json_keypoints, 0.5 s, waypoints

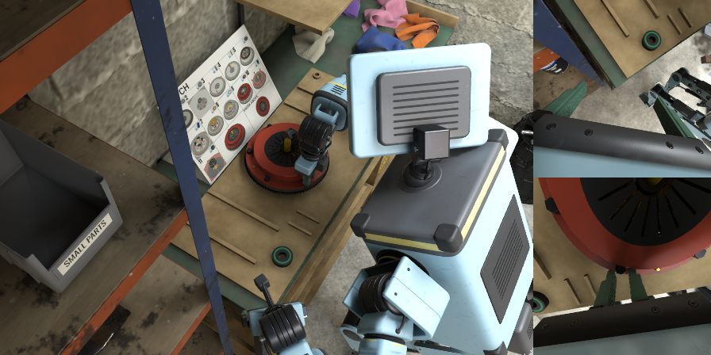R 427 -20 73, 0 0 -100, 1 -100 0, 21. L 289 398 154, 33 -35 -88, -72 -70 0, 110. Base. Camera 89 724 1237, 31 -48 -82, -84 -55 0
{"right": {"points": [426.5, -20.8, 193.3, 426.6, -0.1, 73.4, 427.0, -40.7, 73.3]}, "left": {"points": [249.0, 439.8, 259.7, 242.0, 353.1, 154.5, 335.4, 443.5, 154.2]}, "base": [0.0, 0.0, 0.000]}

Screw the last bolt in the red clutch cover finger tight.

{"right": {"points": [426.8, -20.5, 193.1, 426.9, -10.1, 73.2, 427.1, -30.1, 73.1]}, "left": {"points": [249.6, 439.6, 259.9, 241.3, 353.6, 154.2, 335.8, 442.9, 154.2]}, "base": [-0.2, 0.4, 0.000]}
